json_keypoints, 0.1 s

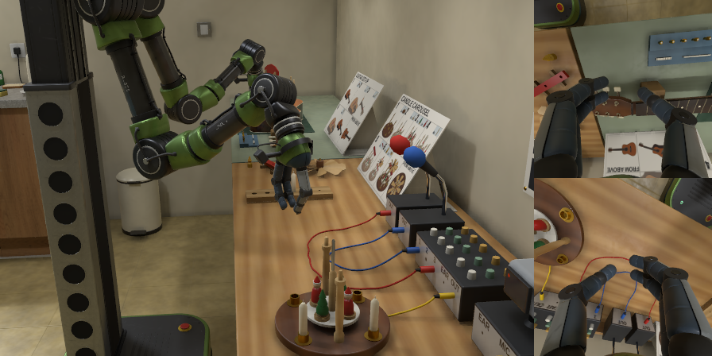R 471 -479 167, -1 2 -100, -47 89 2, 18, tips 0 -18 146, 12 17 147, -12 17 147. L 443 539 173, 0 0 -100, 17 99 0, 40, tips 0 29 146, 12 -28 147, -12 -28 147. Base. Camera 353 -1539 576, 6 95 -31, 100 -7 -2
{"right": {"points": [471.7, -480.9, 287.2, 479.5, -495.9, 166.8, 461.8, -462.2, 167.5], "thumb": [0.0, -18.0, 145.8], "index": [11.5, 17.2, 147.0], "middle": [-11.5, 17.2, 147.2]}, "left": {"points": [442.9, 539.0, 293.1, 447.7, 568.3, 173.1, 437.4, 509.4, 173.2], "thumb": [0.0, 29.0, 145.7], "index": [11.5, -28.0, 146.5], "middle": [-11.5, -28.0, 146.5]}, "base": [0.0, 0.0, 0.000]}

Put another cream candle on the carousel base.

{"right": {"points": [474.2, -411.6, 286.7, 482.5, -426.0, 166.3, 463.2, -392.9, 167.1], "thumb": [0.0, -18.5, 145.8], "index": [11.5, 16.6, 146.9], "middle": [-11.5, 17.0, 147.2]}, "left": {"points": [442.9, 538.9, 293.2, 447.7, 568.4, 173.2, 437.3, 509.0, 173.3], "thumb": [0.0, 29.5, 145.7], "index": [11.5, -28.2, 147.1], "middle": [-11.5, -28.2, 147.1]}}
